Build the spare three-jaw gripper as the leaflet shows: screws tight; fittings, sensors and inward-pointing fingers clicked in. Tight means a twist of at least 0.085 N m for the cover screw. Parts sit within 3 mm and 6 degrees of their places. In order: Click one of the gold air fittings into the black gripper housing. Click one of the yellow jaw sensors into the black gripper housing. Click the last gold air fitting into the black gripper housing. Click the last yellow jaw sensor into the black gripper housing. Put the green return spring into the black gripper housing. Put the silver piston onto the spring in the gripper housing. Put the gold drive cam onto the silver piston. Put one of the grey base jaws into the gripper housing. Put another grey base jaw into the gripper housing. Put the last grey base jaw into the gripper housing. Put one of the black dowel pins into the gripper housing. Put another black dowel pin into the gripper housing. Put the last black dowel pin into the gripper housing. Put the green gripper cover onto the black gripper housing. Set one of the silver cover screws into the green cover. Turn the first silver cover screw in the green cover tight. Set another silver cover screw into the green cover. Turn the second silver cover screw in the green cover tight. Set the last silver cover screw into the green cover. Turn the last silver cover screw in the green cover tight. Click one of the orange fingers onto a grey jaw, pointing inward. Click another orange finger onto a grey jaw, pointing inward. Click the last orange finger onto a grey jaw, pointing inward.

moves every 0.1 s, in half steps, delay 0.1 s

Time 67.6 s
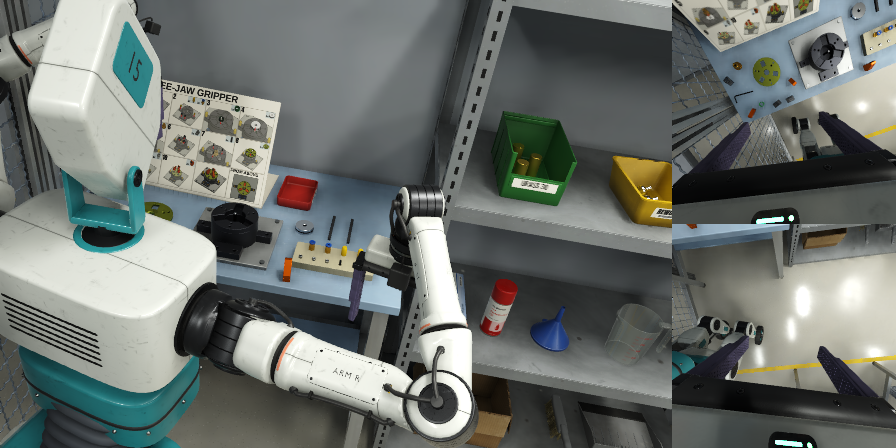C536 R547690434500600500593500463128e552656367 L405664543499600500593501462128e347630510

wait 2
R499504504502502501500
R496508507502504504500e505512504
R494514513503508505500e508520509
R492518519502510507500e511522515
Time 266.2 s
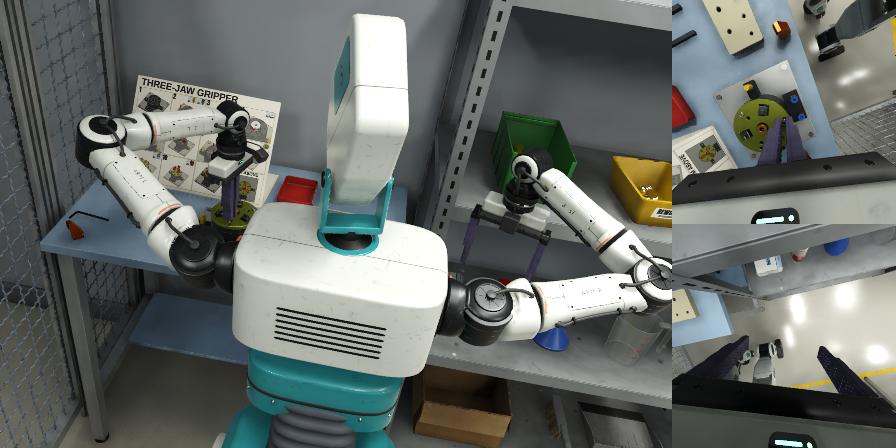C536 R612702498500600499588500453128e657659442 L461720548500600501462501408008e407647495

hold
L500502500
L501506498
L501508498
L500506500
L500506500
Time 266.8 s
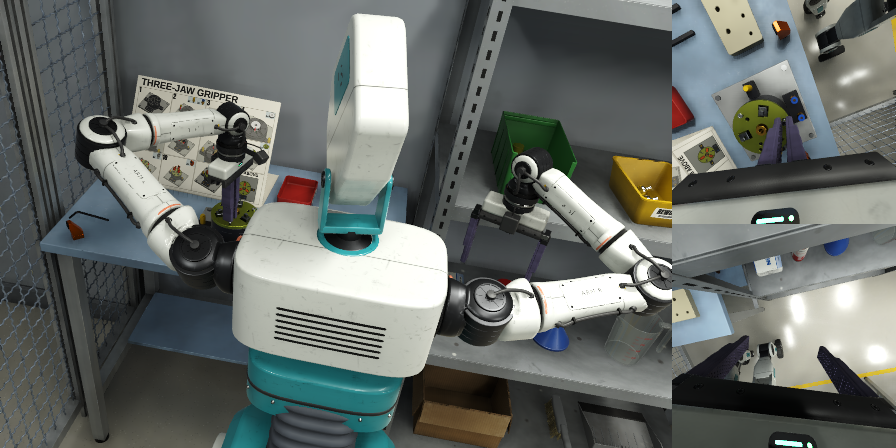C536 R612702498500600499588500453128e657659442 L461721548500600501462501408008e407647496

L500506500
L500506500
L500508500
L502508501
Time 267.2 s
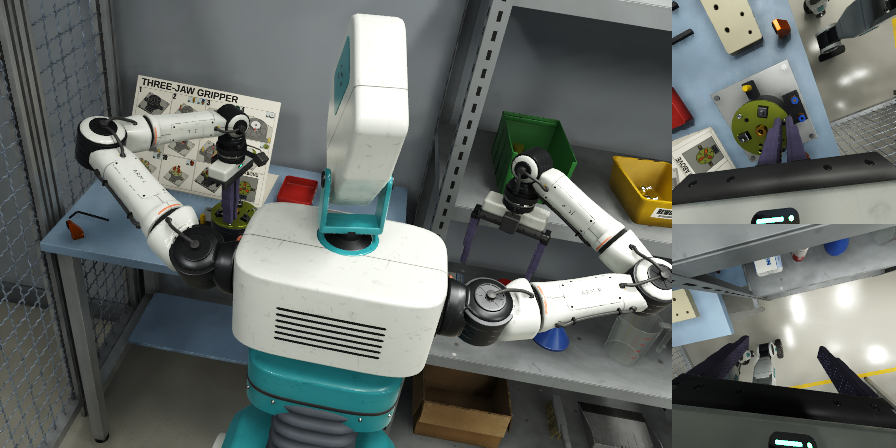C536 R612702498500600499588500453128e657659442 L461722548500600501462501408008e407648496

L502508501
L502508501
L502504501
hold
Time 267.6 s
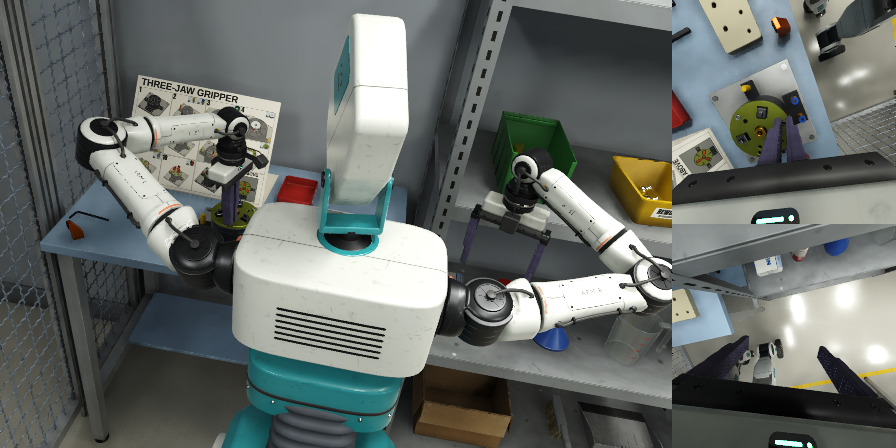C536 R612702498500600499588500453128e657659442 L461724548500600500462500408008e407648496

hold
L502504501501550498500e498500499
L502504501501600498500
L502504501500618500500
L502504501500620500500
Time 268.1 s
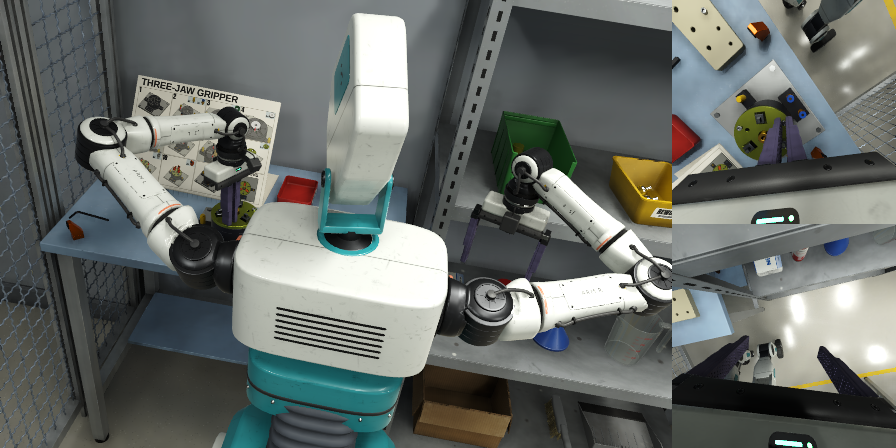C536 R612702498500600499588500453128e657659442 L461724548500600501424501435008e406649496

L502504501500620500500e497504497
L500504500498620499500
L500504500498620499500
L500504500501620498500
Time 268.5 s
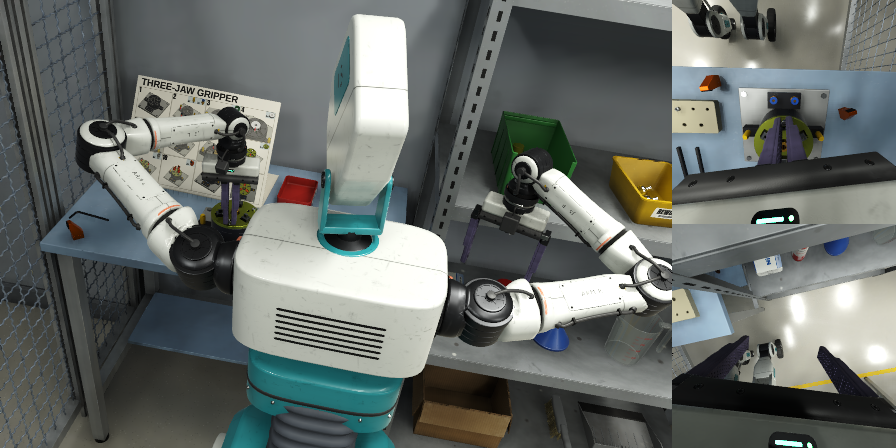C536 R612702498500600499588500453128e657659442 L461724547500600500402500519008e406650496

L500504500501622498500e497508500
L500504500500622500500
L500504500500620500500
L500504500500620500500e498502499
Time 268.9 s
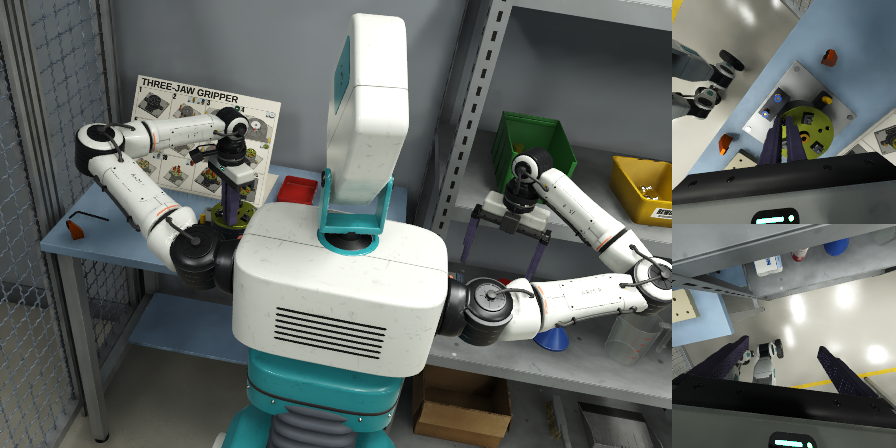C536 R612702498500600499588500453128e657659442 L461724547501600500454500589008e405652496

L500504500500620500500
L500504500500620500500
L500504500500620500500
L500504500500620500500e500502500
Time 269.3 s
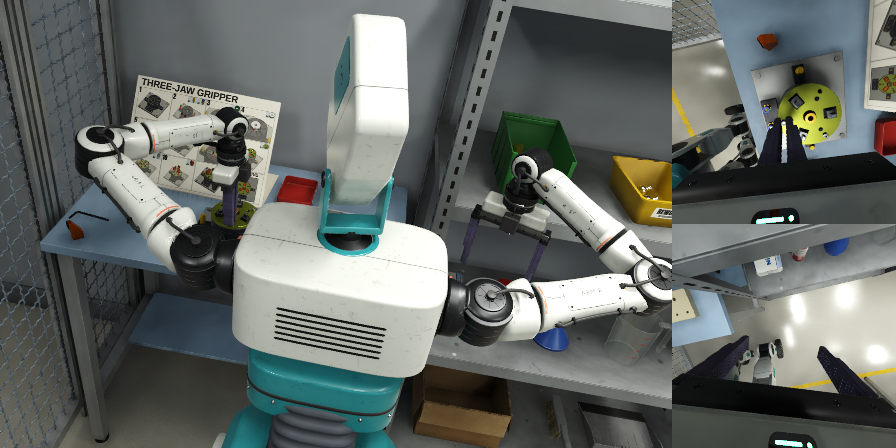C536 R612702498500600499588500453128e657659442 L460724547500600500540500592008e405653496

L500504500500620500500
L500504500502620501500
L500504500500620500500
L500504500500622500500e500506503
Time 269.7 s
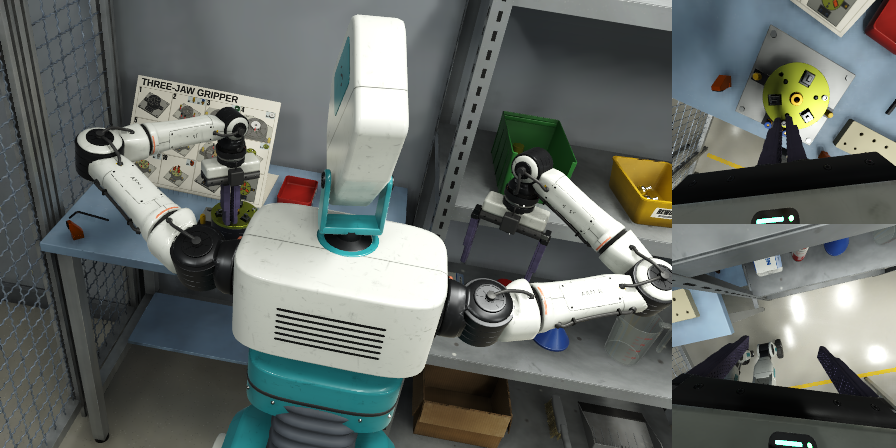C536 R612702498500600499588500453128e657659442 L460724547500600500597500526008e405655496

L500504500500622500500
L500504500500610500514
L500504500500558500508
L500504500500498500500
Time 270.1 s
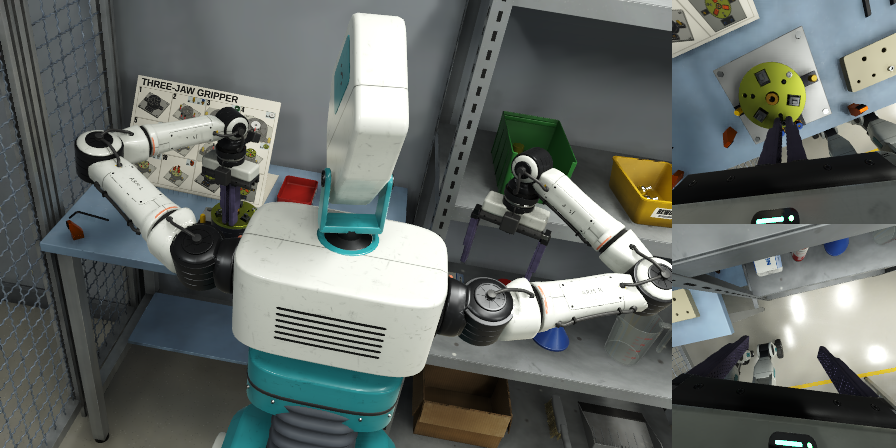C536 R612702498500600499588500453128e657659442 L460724548500600500585500448008e405656497

L500502500500440500500e501492498
L500498500500402500500
L503496500500386500500
L500498500500382500500e503494503
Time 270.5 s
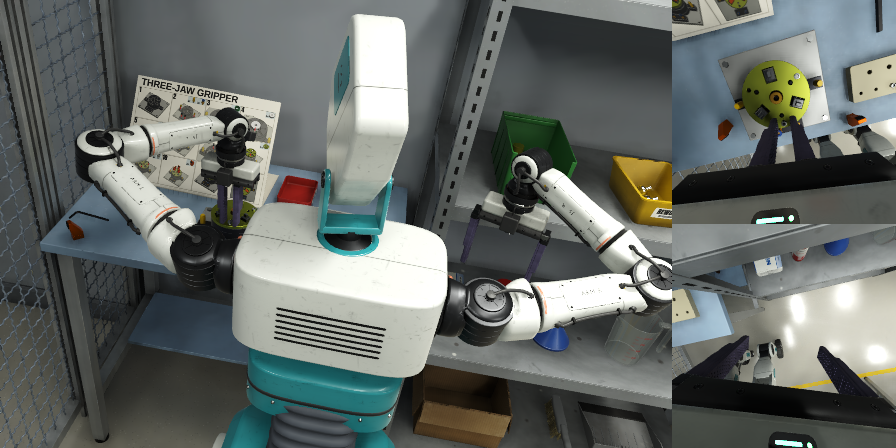C536 R612702498500600499588500453128e657659442 L460724547500600500600500495022e405655496

L500498500500382500500
L500498500500384500500
L500500500500384500500e501492498
L499500502500382500500
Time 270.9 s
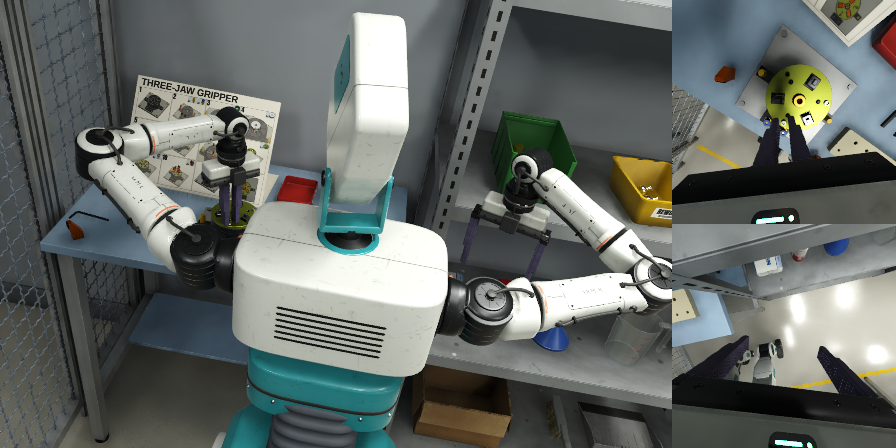C536 R612702498500600499588500453128e657659442 L460723547500600500567501574016e405653496

L500500500500382500500
L501502498500382500500e501492498
L501502498500384500500
L500498500500384500500
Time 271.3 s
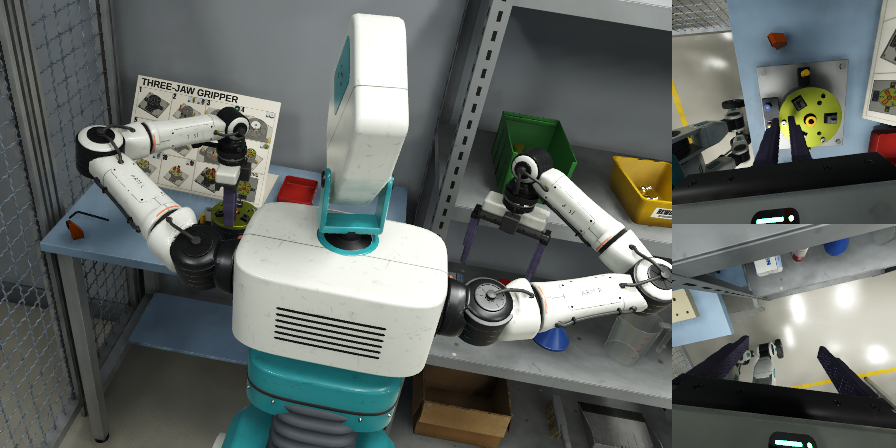C536 R612702498500600499588500453128e657659442 L461724546500600499484501599016e406652496

L499500502500382500500
L500500500501382498500e501490498
L500500500500382500500
L500500500500384500500
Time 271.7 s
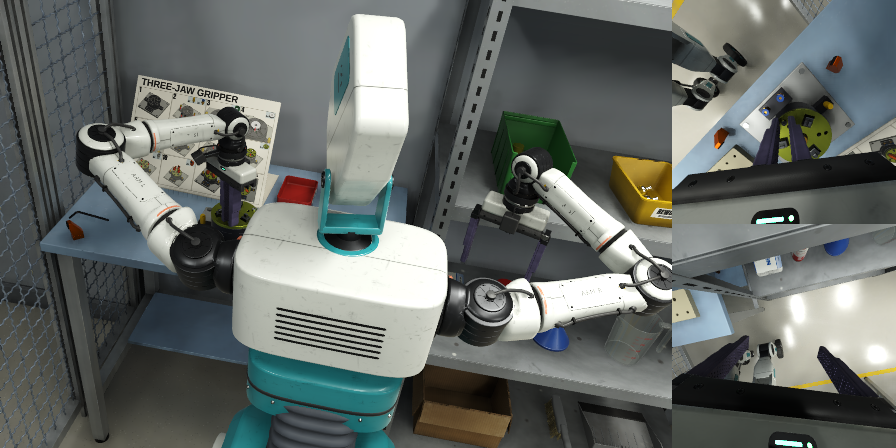C536 R612702498500600499588500453128e657659442 L461724547501600500414501551016e406650496

L500502500500384500500
L500500500500388500484e503492500
L500498500500420500500
L500498500500456500500
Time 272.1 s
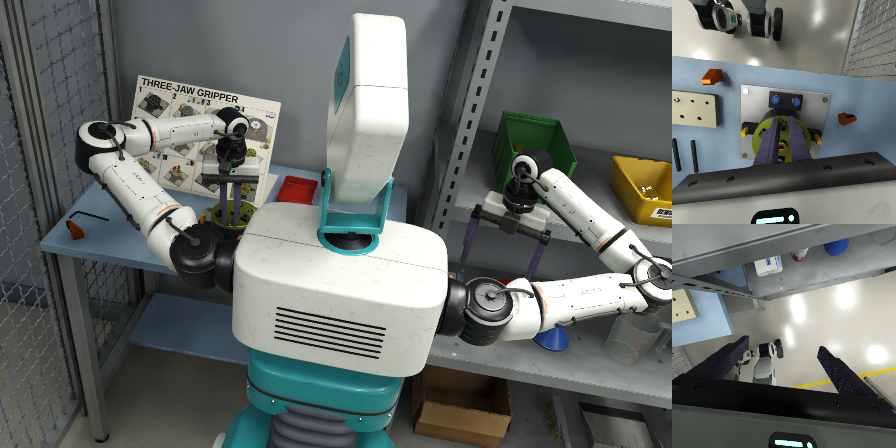C536 R612702498500600499588500453128e657659442 L461724547501600500404501470016e406649496

L500500500500482500500
hold
hold
hold
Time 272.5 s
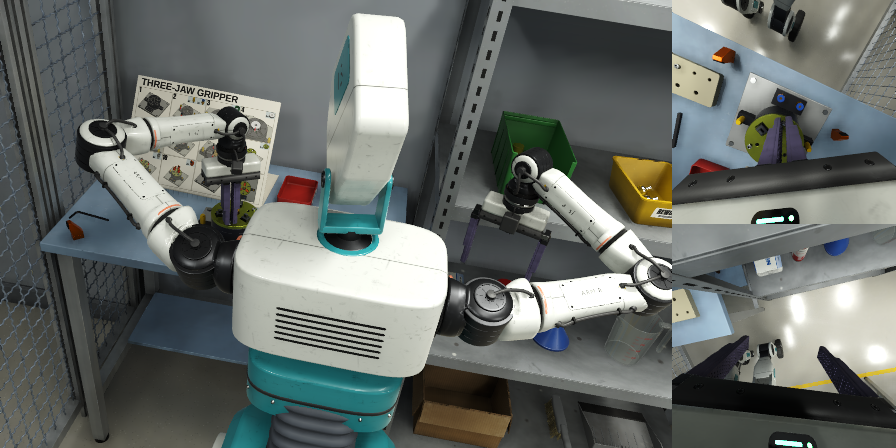C536 R612702498500600499588500453128e657659442 L461723547501600500409501459007e406649496

hold
L500502500500548500500
L500502500500598500500e497502497
L500502500500618500500
L500502500500620500500
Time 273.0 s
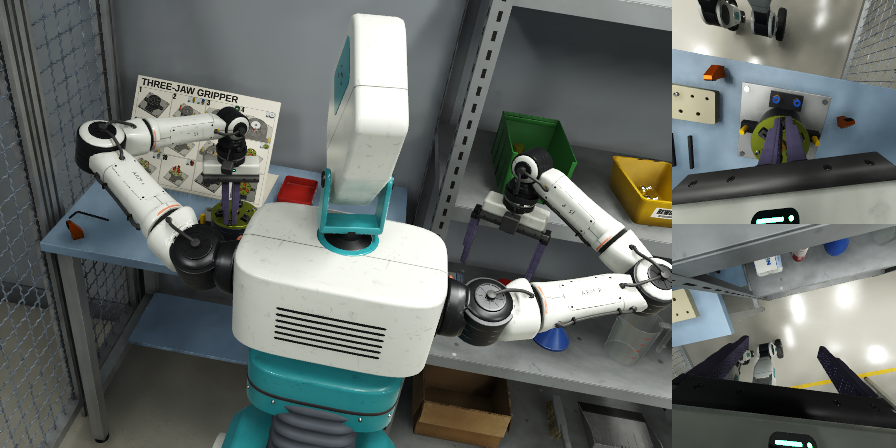C536 R612702498500600499588500453128e657659442 L461723547501600500400501504007e406650496

L502502501500620500500
L502502501500618500500e500506503
L502502501500618500500
L503502500500620500500
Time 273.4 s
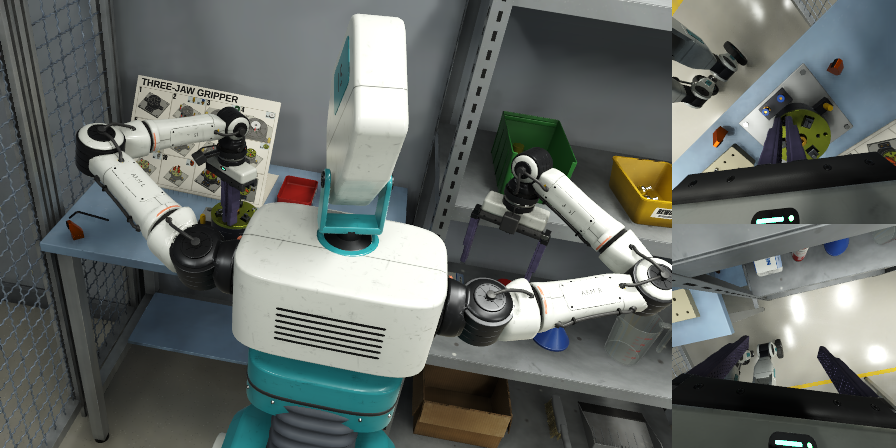C536 R612702498500600499588500453128e657659442 L461723546500600500441500581007e406652496

L503502500498620499500e498502499
L503502500498620499500
L503502500498618499500
L503502500500618500500
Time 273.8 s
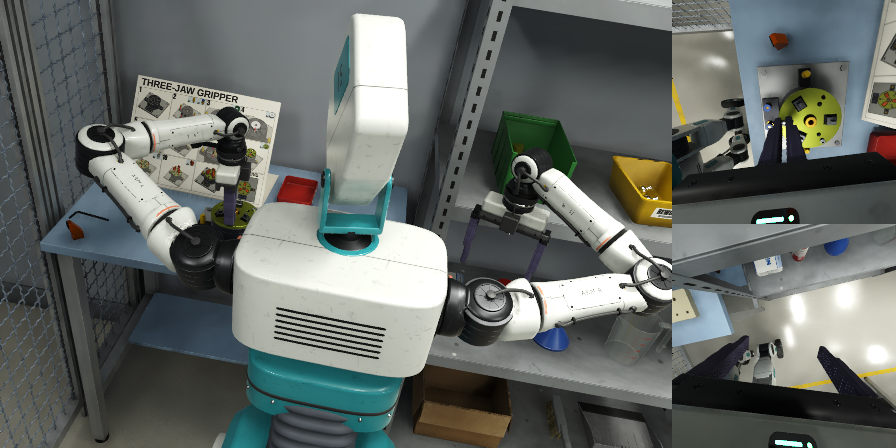C536 R612702498500600499588500453128e657659442 L460724547499600500527501596007e405653496

L503502500500620500500e498502499
L503502500498620499500
L503502500498618499500
L503502500500618500500
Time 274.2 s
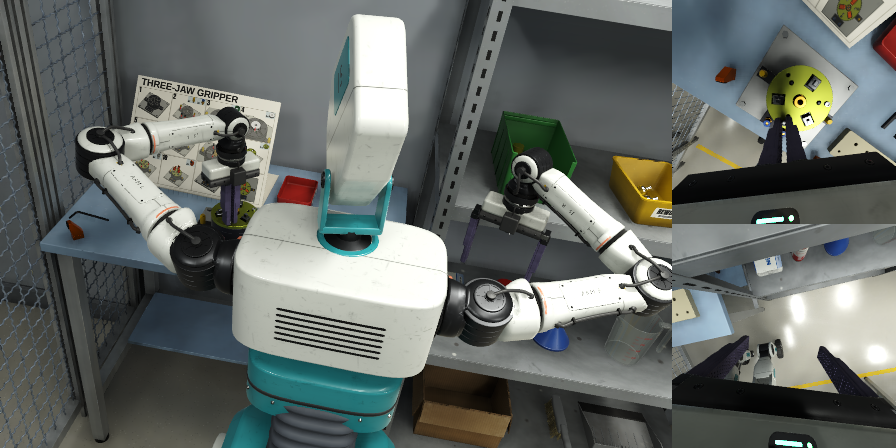C536 R612702498500600499588500453128e657659442 L460724547499600500592501539007e405654496

L503502500500620500500e498500499
L503502500500610500514
L503502500500558500508
L500502500498496499500
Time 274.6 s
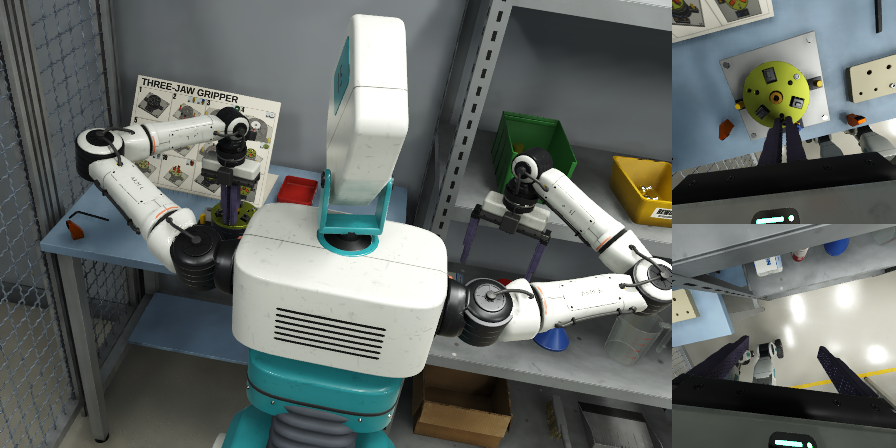C536 R612702498500600499588500453128e657659442 L460724548499600501592501461007e405655497

L500502500498440499500
L501502498500400500500
L500500500500384500500e498490496
L500498500500382500500
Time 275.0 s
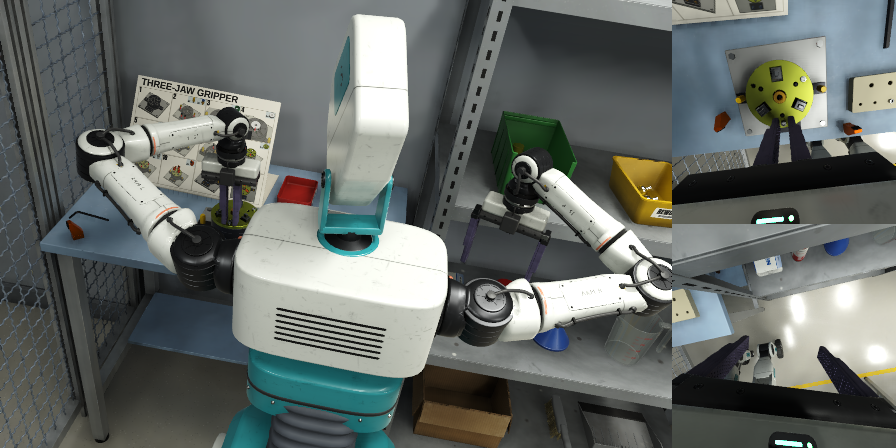C536 R612702498500600499588500453128e657659442 L460724547499600500599501511015e405654496

L500498500500382500500
L500500500500382500500
L498500499500384500500
L498500499500384500500e500492497
